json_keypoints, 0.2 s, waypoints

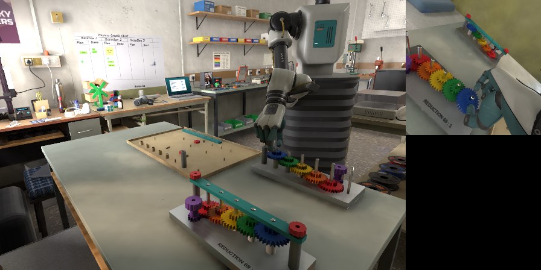R 565 -245 896, 5 9 -99, 89 -45 0, 19, tips 16 22 107, 17 69 108, 6 45 63, -10 43 56, -22 42 51. Base. Camera 1265 -348 1160, -94 -16 -30, -16 99 -3
{"arm": {"points": [559.4, -256.5, 1015.7, 547.3, -236.5, 896.4, 582.4, -254.2, 896.3], "thumb": [15.9, 22.5, 107.4], "index": [17.3, 68.9, 107.9], "middle": [6.3, 44.5, 62.6], "ring": [-9.8, 42.8, 55.6], "little": [-22.1, 42.1, 50.6]}, "base": [0.0, 0.0, 0.000]}

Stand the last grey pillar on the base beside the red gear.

{"arm": {"points": [559.7, -256.0, 1042.9, 547.9, -236.3, 923.5, 582.4, -253.4, 923.5], "thumb": [17.1, 23.5, 106.6], "index": [16.5, 70.5, 107.9], "middle": [6.3, 43.4, 73.7], "ring": [-9.7, 40.6, 64.4], "little": [-20.8, 38.6, 58.1]}}
